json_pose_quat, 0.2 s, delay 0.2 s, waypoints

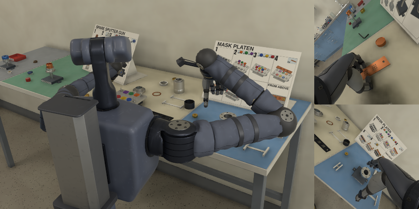R 449 -204 196, 0 0 -100, 100 0 0, 96, tips 15 -12 123, 21 106 124, 4 106 125, -13 107 122, -28 104 102. L 669 447 -4, 1 0 -100, -8 -100 0, 16, tips 17 -24 106, 17 -67 107, 6 -43 74, -10 -40 66, -22 -39 60. Base. Camera -704 -544 785, 80 40 -45, 42 -91 -5
{"right": {"position": [0.449, -0.204, 0.196], "rotation": [0.000, -0.707, -0.707, 0.000], "gripper": 0.096, "thumb": [0.015, -0.012, 0.123], "index": [0.021, 0.106, 0.124], "middle": [0.004, 0.106, 0.125], "ring": [-0.013, 0.107, 0.122], "little": [-0.028, 0.104, 0.102]}, "left": {"position": [0.669, 0.447, -0.004], "rotation": [0.001, -0.999, 0.039, -0.004], "gripper": 0.016, "thumb": [0.017, -0.024, 0.106], "index": [0.017, -0.067, 0.107], "middle": [0.006, -0.043, 0.074], "ring": [-0.010, -0.040, 0.066], "little": [-0.022, -0.039, 0.060]}, "base": [0.000, 0.000, 0.000]}

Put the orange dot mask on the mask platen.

{"left": {"position": [0.670, 0.447, -0.005], "rotation": [0.000, -0.999, 0.040, -0.003], "gripper": 0.001, "thumb": [0.018, -0.038, 0.101], "index": [0.020, -0.053, 0.101], "middle": [0.006, -0.043, 0.069], "ring": [-0.010, -0.040, 0.061], "little": [-0.020, -0.039, 0.055]}, "base": [0.000, 0.000, -0.001]}
